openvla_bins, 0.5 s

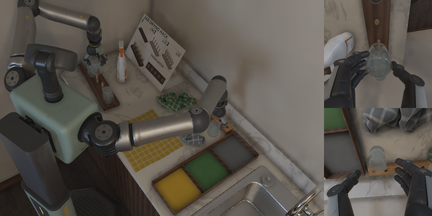R 288 64 1672, 8 55 83, -56 -66 49, 81, tips 0 -50 145, 23 48 146, 0 48 146, -23 48 146. L -374 -261 1779, -15 51 85, -92 24 -30, 54, tips 0 37 145, 23 -28 147, 0 -34 146, -23 -24 147. Base. Camera 2320, 8 -64 -76

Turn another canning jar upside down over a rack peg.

128 131 130 128 128 128 163 128 128 128 128 128 128 128 128 128 128 128 128 128 134 132 128 128 128 78 128 128 128 128 128 128 128 128 128 128 128 128 128 128 128
